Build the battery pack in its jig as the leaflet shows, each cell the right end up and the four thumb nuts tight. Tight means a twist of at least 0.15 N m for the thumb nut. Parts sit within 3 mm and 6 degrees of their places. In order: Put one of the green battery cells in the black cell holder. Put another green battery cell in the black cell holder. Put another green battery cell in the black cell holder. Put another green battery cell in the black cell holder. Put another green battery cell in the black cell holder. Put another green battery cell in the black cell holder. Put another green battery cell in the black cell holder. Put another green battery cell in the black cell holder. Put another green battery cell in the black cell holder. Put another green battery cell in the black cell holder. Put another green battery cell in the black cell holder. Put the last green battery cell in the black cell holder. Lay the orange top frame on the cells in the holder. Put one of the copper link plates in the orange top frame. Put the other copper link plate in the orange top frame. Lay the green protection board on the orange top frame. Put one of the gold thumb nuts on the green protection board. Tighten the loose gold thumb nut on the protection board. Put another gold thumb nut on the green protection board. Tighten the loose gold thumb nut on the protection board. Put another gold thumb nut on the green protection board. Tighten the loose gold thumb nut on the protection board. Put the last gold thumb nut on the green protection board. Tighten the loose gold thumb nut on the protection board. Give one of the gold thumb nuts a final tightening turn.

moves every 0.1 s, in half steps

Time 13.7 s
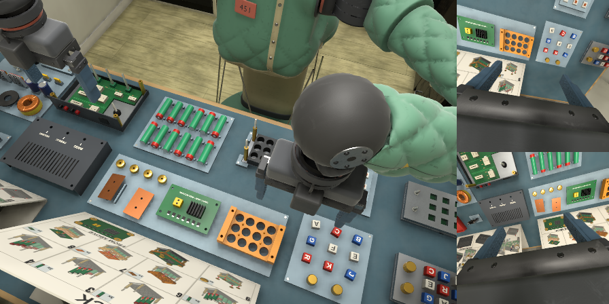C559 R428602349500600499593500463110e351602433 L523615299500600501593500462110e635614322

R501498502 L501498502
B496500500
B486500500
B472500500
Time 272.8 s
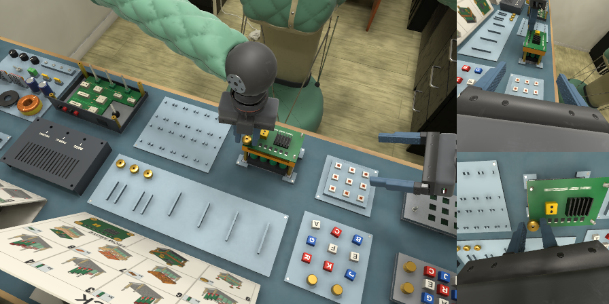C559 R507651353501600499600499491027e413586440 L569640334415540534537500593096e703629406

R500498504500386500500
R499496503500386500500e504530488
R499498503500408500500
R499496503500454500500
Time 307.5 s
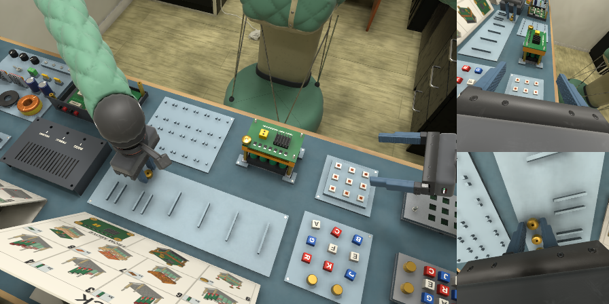C559 R448670343500600500463500407028e394589456 L569640334415540534537500593096e704629406

R501506502
hold
hold
hold
R499498503498500501472
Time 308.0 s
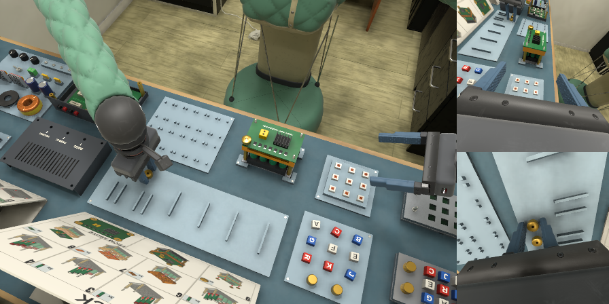C559 R448671343500600500463500407028e395589456 L569640334415540534537500593096e704629406

hold
hold
R499496503
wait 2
R499486503
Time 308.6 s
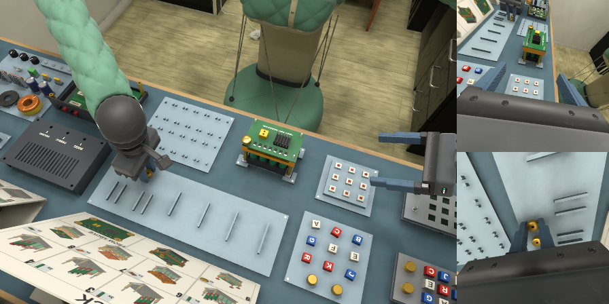C559 R448671343499600499463499407021e394589456 L569640334415540534537500593096e704629406

R499476503500498500500
R499466503500484500500
R501458504500468500500e510494492
R513440506500458500500
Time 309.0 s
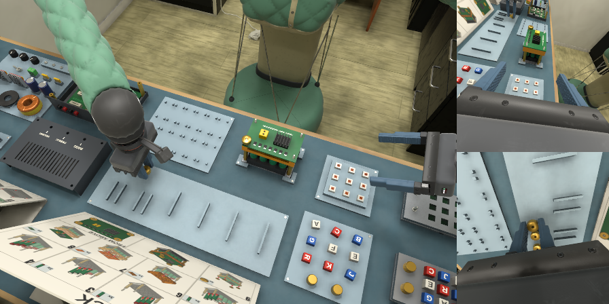C559 R448665343499600499474499403021e394587457 L569640334415540534537500593096e704629406

R529426508500452500500
R544424509500448500500
R555430509500444500500
R561452509500440500500e528492472
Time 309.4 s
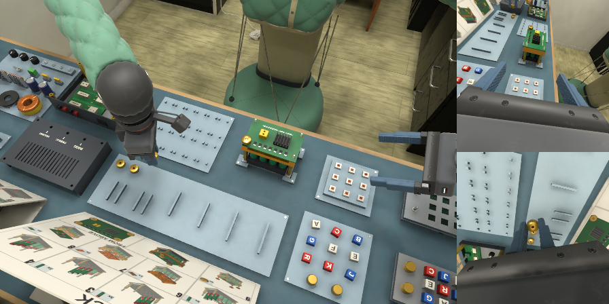C559 R456651344499600499511499401021e397582456 L569640334415540534537500593096e704629406

R566474512502438499500
R575486512502436499500
R582490514500434500500
R590490518499432498500e535508463
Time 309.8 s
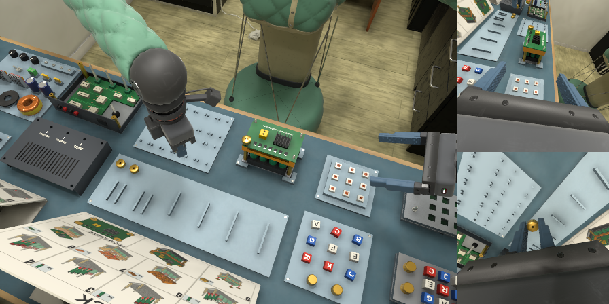C559 R472647346500600499554500416021e401581452 L569640334415540534537500593096e704629406

R591488520499432498500
R594488518500430500500
R597490515500430500500
R598492517500430500500
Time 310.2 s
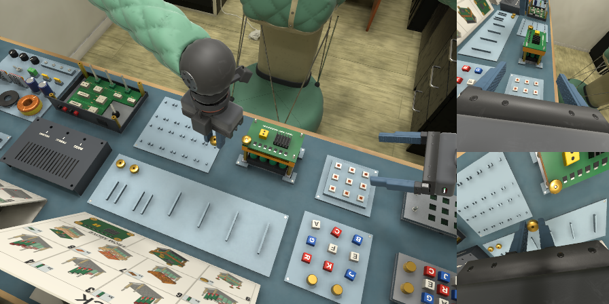C559 R491645349500600499588500452021e408582445 L569640334415540534537500593096e704629406

R597492519499430498500e548510457
R593494521499432498500
R589492520500434500500
R588492518500434500500
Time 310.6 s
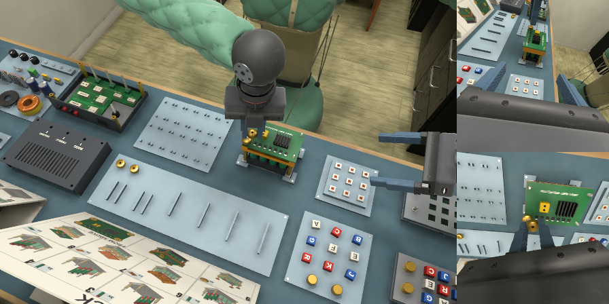C559 R512645353501600500600499501021e417582438 L569640334415540534537500593096e704629406

R585488515500438500500
R578490514499440498500e552512463
R570490515497442499500
R558492512497446499500
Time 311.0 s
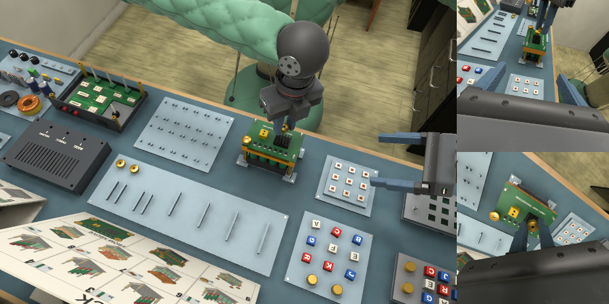C559 R528643356501600499590499544021e426583432 L569640334415540534537500593096e703629406

R548494510500450500500
R535506508500454500500
R524518506500460500500
R513522506500476500500
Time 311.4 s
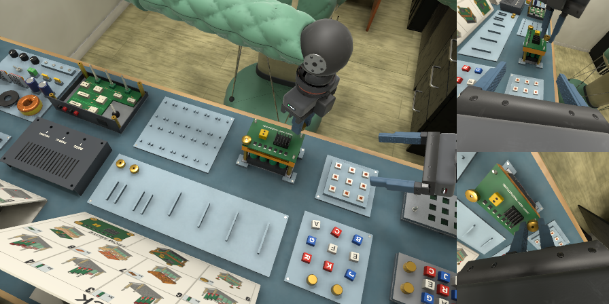C559 R537645357501600500570499571021e431587428 L569640334415540534537500593096e703629406

R510518505
R506510504
hold
R499498503
hold
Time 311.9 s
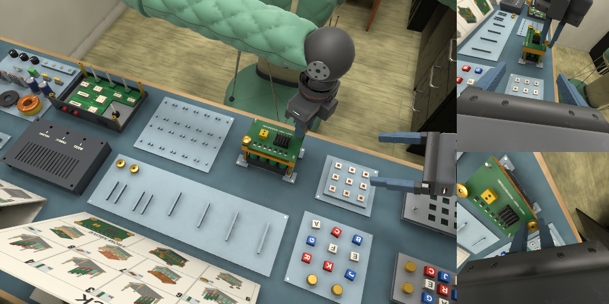C559 R538648357501600500568499573021e432589427 L569640334415540534537500593096e703629406

hold
R498498501
R497498499
R497500499
hold
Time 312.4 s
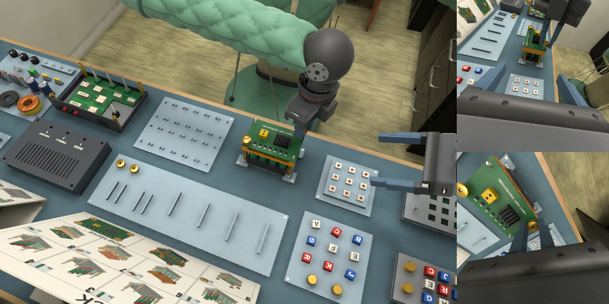C559 R538648357501600500568499573021e432589427 L569640334415540534537500593096e703629406

hold
hold
R498498501
R498500501
R498502501
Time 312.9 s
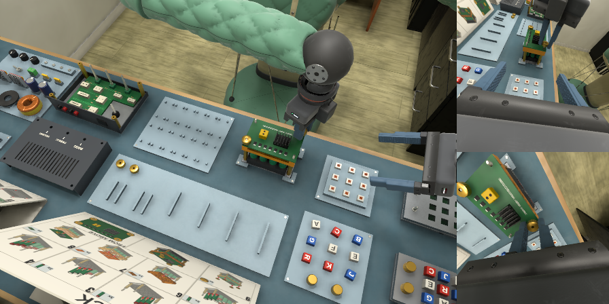C559 R538649356501600500568499573021e432589427 L569640334415540534537500593096e703629406

R499502503
R499504503
R499504503
R499504503
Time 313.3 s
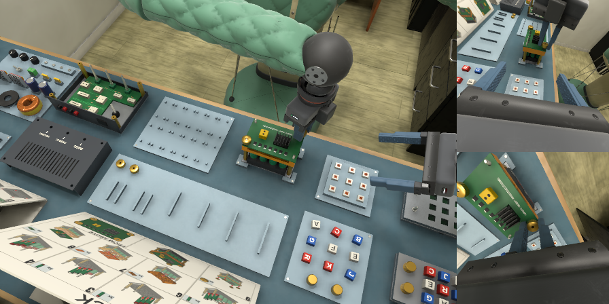C559 R538650356501600500568499573021e432590427 L569640334415540534537500593096e703629406

hold
hold
hold
R499498503
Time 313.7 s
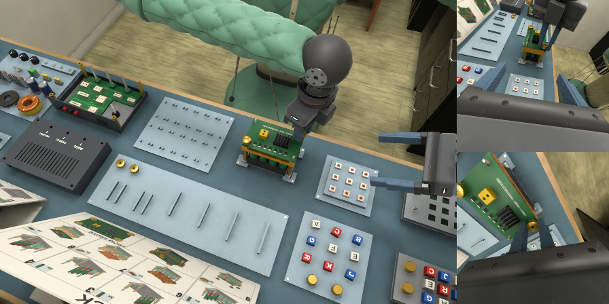C559 R538650356501600500568499573021e432590427 L569640334415540534537500593096e703629406

R499500503
R499502503
R499502503
hold
hold
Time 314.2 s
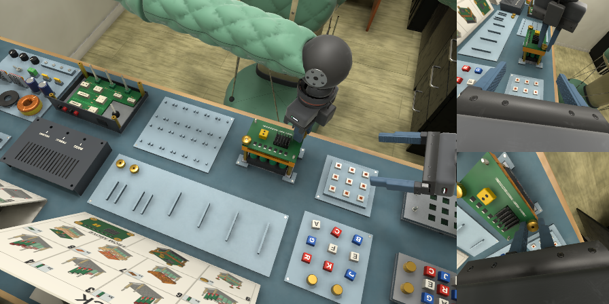C559 R538651356501600500568499573021e432591427 L569640334415540534537500593096e703629406

R496502501500544500500e511492496
R496502501500590500500
R496502501500612500500
R496502501500614500500
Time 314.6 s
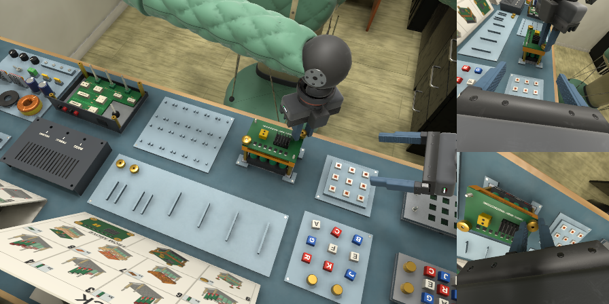C559 R538651356501600499598499522021e432587428 L569640334415540534537500593096e703629406

R498502501500614500500e516478498
R498502501500614500500
R499500503500616500500
R499500503500614500500e519474499
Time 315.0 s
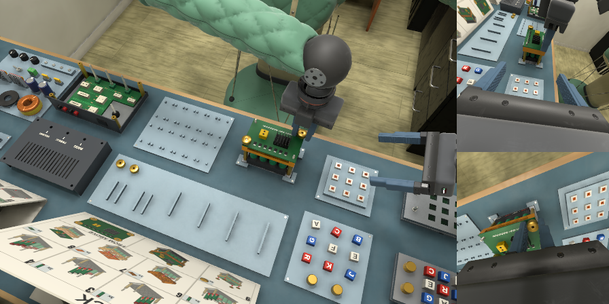C559 R537651356501600499583499444021e434581429 L569640334415540534537500593096e703629406

R497500503500616500500
R496500501500614500500
R496500501500614500500e523472500
R498500501500612500500
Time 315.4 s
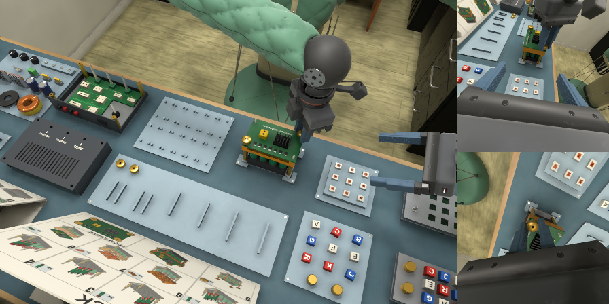C559 R537651357500600499516499401021e436573430 L569640334415540534537500593096e703629406

R498500501500614500500
R498500501500612500500e530468501
R498500501500612500500
R498500501500614500500
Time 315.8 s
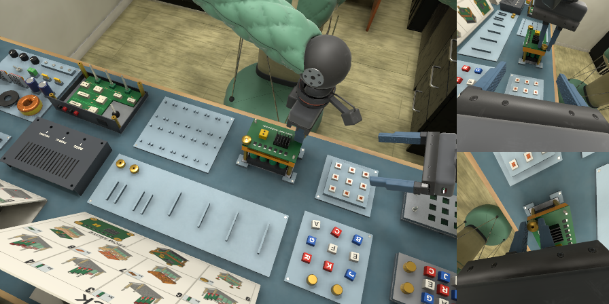C559 R537651357500600500439500421021e440564433 L569640334415540534537500593096e703629406

R498500501500612500500e537464501
R498500501500614500500
R498500501501614502500
R498500501501614502500e547462506
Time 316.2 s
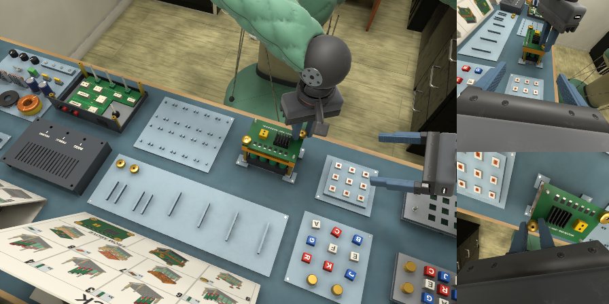C559 R538651357500600501401500490021e446554435 L569640334415540534537500593096e703629406

R498500501500614500500
R498500501500612500500
R498500501500616500500e560458507
R498500501501612502500
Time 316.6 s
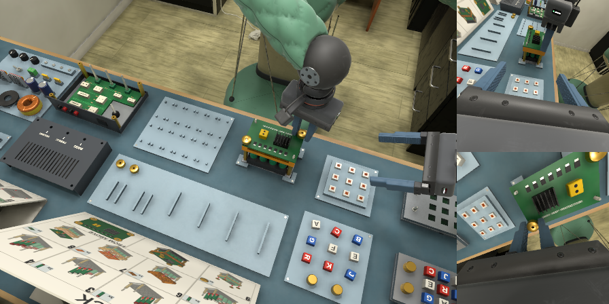C559 R538651357501600501424500565021e455544439 L569640334415540534537500593096e703629406

R496500501501614502500
R496500501501612502500
R496500501499616503500
R497498503499614503500
